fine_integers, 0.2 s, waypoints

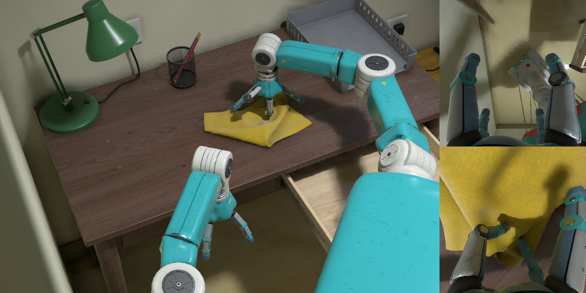R 485 -592 776, 1 -4 -100, 46 -89 4, 26, tips 0 -20 123, 96 0 109, 0 20 123, -96 0 108. L 415 -55 904, 0 0 -100, 0 -100 0, 126, tips 0 73 123, 73 0 123, 0 -73 123, -73 0 123. Camera -19 838 2197, 29 -63 -72, -93 -37 -6
48516,-59152,77603,30166,7286,-11,2595,0,-1984,12307,9586,0,10857,0,1951,12304,-9605,0,10846,41537,-5542,90403,-31409,-13,40,12610,0,7273,12311,7281,0,12308,0,-7281,12308,-7281,0,12308

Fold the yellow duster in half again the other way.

48467,-59097,77546,30160,7282,-7,1869,0,-1484,12307,9579,0,10882,0,1451,12304,-9613,0,10837,41549,-5544,90402,-31410,-11,24,12610,0,7274,12311,7282,0,12307,0,-7281,12308,-7281,0,12308
